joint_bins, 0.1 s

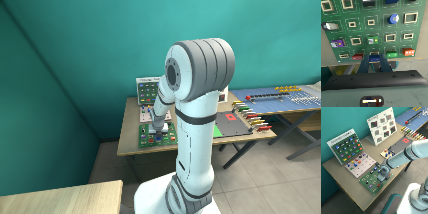R joints -5 10 141 0 28 16, 375 29 856, 0 0 -100, -18 -98 0, 28. Torso joints 431. Camera 3 126 1470, 71 -21 -67, -29 -96 0

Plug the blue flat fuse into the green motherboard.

129 131 129 128 124 127 0 128
